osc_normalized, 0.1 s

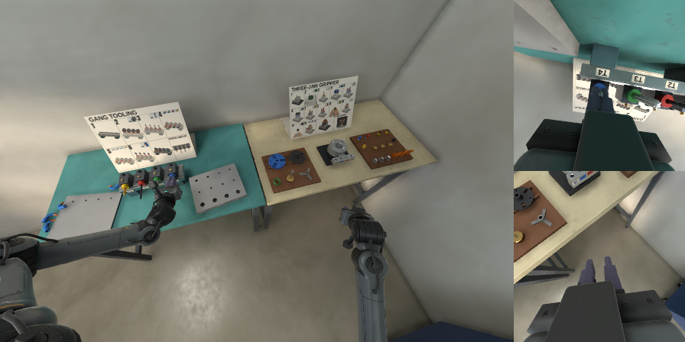R 530 -294 983, 60 -11 -79, -4 -99 11, 20. L 480 500 955, 80 45 -40, -49 87 0, 5. Base. Head 15 60. Camera 224 18 1675, 49 13 -86, 26 -97 0

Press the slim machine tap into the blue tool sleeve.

[0.000, 0.000, 0.000, 0.000, 0.000, 0.000, 0.57, 0.005, 0.007, -0.001, 0.000, 0.000, 0.000, 1.00, 0.000, 0.000, 0.000, 0.000, 0.000]
